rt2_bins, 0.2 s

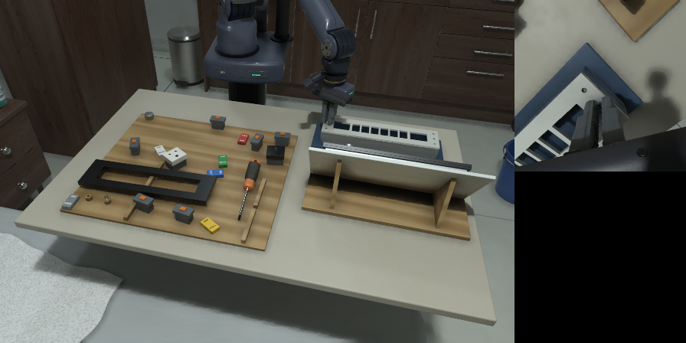R 472 336 65, -1 0 -100, -55 -84 1, 8. Base. Camera 1493 271 715, -76 -10 -64, -14 99 0

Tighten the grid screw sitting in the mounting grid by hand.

0 128 128 128 127 127 37 255 128 128 128
